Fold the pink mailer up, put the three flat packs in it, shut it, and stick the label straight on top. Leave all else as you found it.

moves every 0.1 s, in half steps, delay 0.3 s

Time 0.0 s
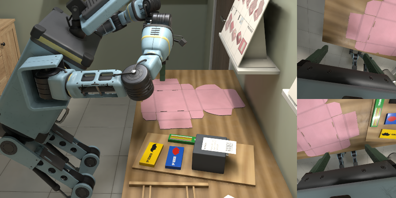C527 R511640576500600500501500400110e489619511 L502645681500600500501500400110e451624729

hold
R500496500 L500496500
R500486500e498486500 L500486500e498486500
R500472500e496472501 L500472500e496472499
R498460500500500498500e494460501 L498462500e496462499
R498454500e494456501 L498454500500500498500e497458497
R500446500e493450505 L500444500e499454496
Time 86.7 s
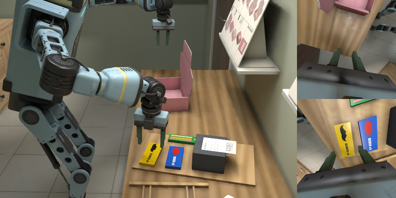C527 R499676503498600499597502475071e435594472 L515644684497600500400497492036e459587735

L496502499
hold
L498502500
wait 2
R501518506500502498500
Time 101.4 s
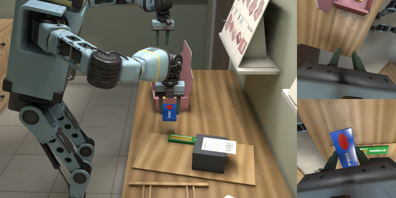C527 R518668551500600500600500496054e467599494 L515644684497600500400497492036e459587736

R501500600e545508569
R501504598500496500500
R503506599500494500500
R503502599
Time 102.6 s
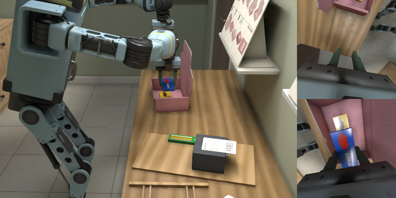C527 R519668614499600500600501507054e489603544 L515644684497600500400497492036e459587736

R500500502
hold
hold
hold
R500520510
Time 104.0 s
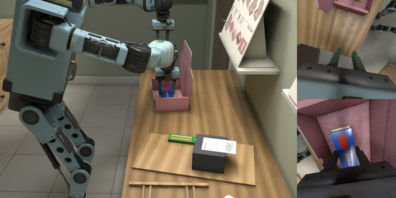C527 R519686620499600500600501507054e486614553 L515644684497600500400497492036e459587736

R500504498
hold
R502496500
hold
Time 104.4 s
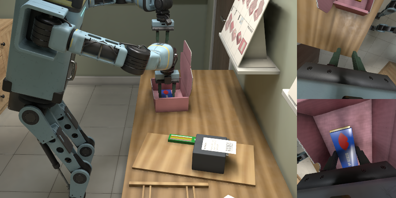C527 R518689620499600500600501507065e485615553 L515644684497600500400497492036e459587736

hold
hold
R500478500
R500452500e511470488
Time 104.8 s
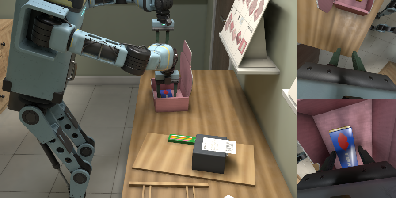C527 R519689620499600500600501507069e485615553 L515644684497600500400497492036e459587736

R501428496e514456483
R500416490500498500503
R505424466500488500500
R507448438500478500496
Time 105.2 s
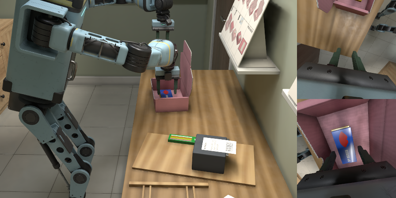C527 R519679620500600500600500507069e487609551 L515644684497600500400497492036e459587736

R510472414500470500500
R511486402500466500495
R510492398500464502500e484484415
R510492396500464502500e479482416
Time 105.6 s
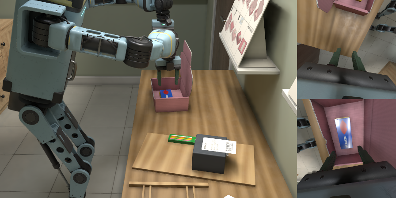C527 R520667608500600500598500522066e488603538 L515644684497600500400497492036e459587736

R510492396500464500500e474484419
R508492395500464500496e470486422
R510492396500464500500e466486429
R512498396500464502497e465490435
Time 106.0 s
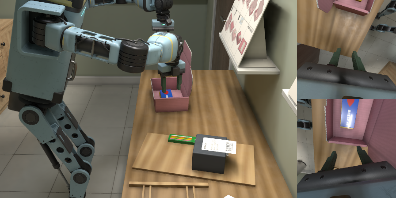C527 R523665585500600500588500548063e483599519 L515644684497600500400497492036e459587736

R517504399498464502500e467492444
R521512402498462500500e471496455
R526512418500462500500
R524516434500464500500
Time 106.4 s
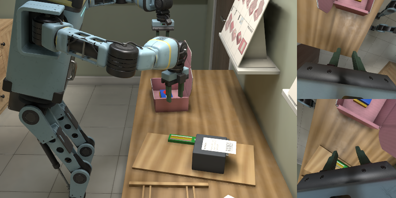C527 R525665562499600500571501570056e476597504 L515644684497600500400497492036e459587736

R525524440500464500500
R529526441500464500500
R533528444500464500500
R532530446500464498500
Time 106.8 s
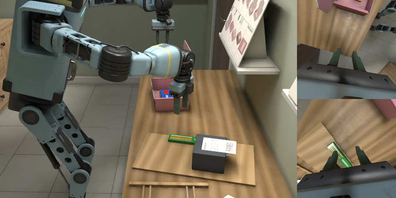C527 R531668545500600500549500587056e472598499 L515644684497600500400497492036e459587736

R529528451500466498500
R523522460498472500500
R513514478498484500500
R506506491500494500500
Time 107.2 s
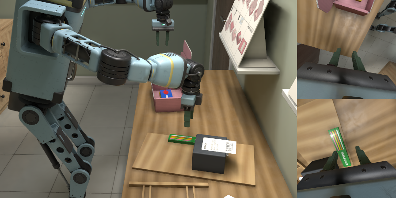C527 R538675533500600500524500597056e471600499 L515644684497600500400497492036e459587736

hold
R500500500
hold
hold
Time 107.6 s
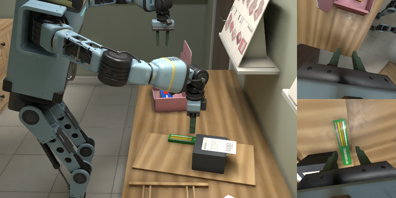C527 R540676530500600500516500599056e472601500 L515644684497600500400497492036e459587736

R499518494500504500500
R499536487498510500503
R499546485498510500500e501514506
R503546488500508498495
R501540494
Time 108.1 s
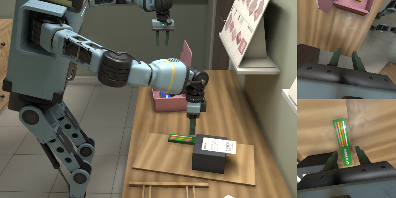C527 R539680529499600499520501598059e472603500 L515644684497600500400497492036e459587736

R500532500
R500518500
hold
hold
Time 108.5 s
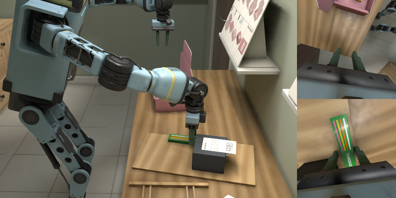C527 R540689528500600500523500597054e472607502 L515644684497600500400497492036e459587736

R500500500500500500495
hold
R500500502500500500495
hold
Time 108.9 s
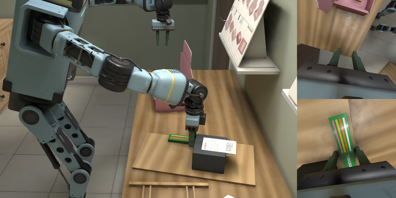C527 R540690527500600500523500597049e472607503 L515644684497600500400497492036e459587736

R500500500500500500495
hold
R500500500500500500495
hold
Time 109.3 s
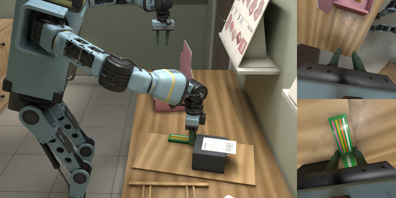C527 R540690528500600500523500597040e472607503 L515644684497600500400497492036e459587736

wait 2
R500476500500500500505
R500452502
R496442509500506500500
R488450520500514500500
R484460529500524500500
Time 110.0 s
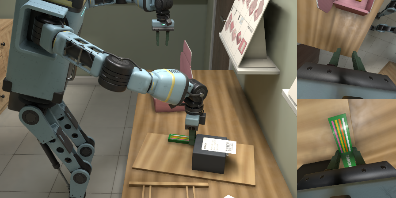C527 R540687528500600500523500597039e472605501 L515644684497600500400497492036e459587736

R478472536500534502500e499482494
R477478542500536502500
R475480542500536500500
R477480542502536500500
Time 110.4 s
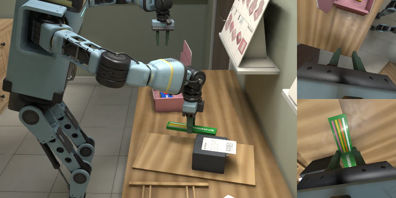C527 R537677533501600499537500593039e471600498 L515644684497600500400497492036e459587736

R477480542502536500500
R478482544500536500500
R480484547500538500500
R482486547500538500500
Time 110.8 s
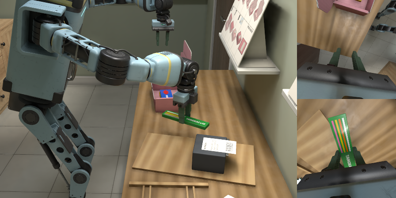C527 R531672542500600500561500579039e471599498 L515644684497600500400497492036e459587736

R481488551500536500500
R481490572502530502500e522496529
R480490592502526502500
R484494603500524500500
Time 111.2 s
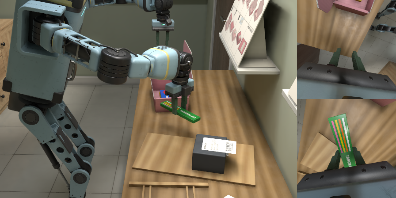C527 R527668552501600499581500559039e473599500 L515644684497600500400497492036e459587736

R490500606500524500500
R491504607500524500500
R494506605500524500500e534508579
R492506605500524500500e529506582
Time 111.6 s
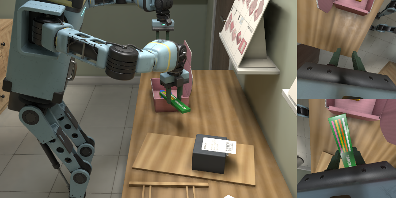C527 R523667573500600500591500541039e480600512 L515644684497600500400497492036e459587736

R492504605500524498500e525508585
R492502605500524498500
R491504598500522500500
R494502576500516500500
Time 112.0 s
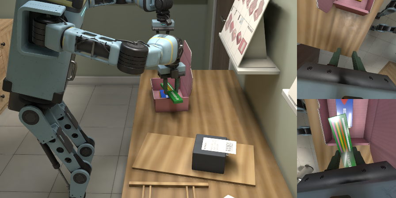C527 R521668596500600499597501524039e487602531 L515644684497600500400497492036e459587736

R495500550502510500500
R499500524502506498500
R500500508
R500500502
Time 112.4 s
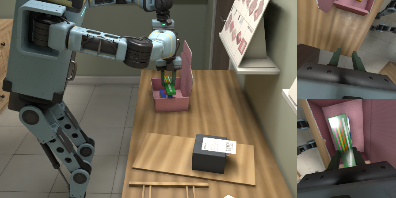C527 R520669615500600499600501509039e489604546 L515644685497600500400497492036e459587736

hold
hold
hold
R498518510
R496538520
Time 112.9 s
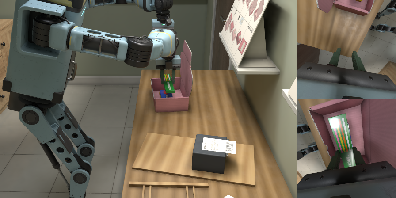C527 R520669617500600500600500507039e488604547 L515644684497600500400497492036e459587736

R496552520
R499554514
R499548506e495518515
R500536500
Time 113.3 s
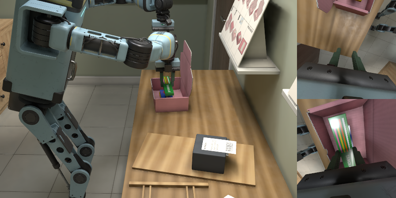C527 R519676620500600500600500507039e488608551 L515644684497600500400497492036e459587736

R500526500500500500500
R498524500
R500514500
R500508500500500500515
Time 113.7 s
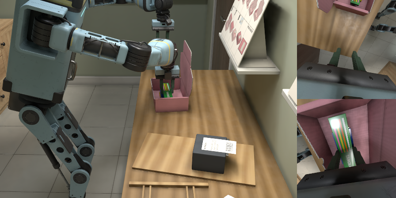C527 R519685621500600500600500507039e486612553 L515644684497600500400497492036e459587736

R500506500
R502500500
hold
hold
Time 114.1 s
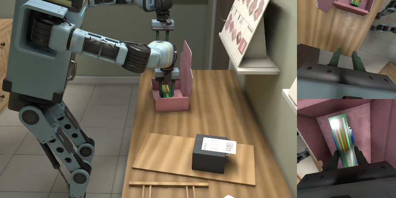C527 R519686621500600500600500508054e486613554 L515644684497600500400497492036e459587736

hold
R500480498 L504496489
R500456498 L507490477500500498500
R500434498 L509486469
